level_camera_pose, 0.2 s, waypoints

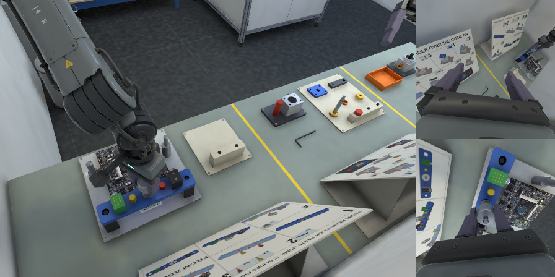R -105 574 310, 0 100 0, -85 0 52, 37. L 472 324 534, -33 66 -67, -94 -15 32, 94. Base. Camera 1563, 5 79 62, 100 -7 0
R474644328500600500415500552037 L618581384467566433406485532094 B500500500

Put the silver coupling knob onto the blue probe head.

R474645328500600500415500552031
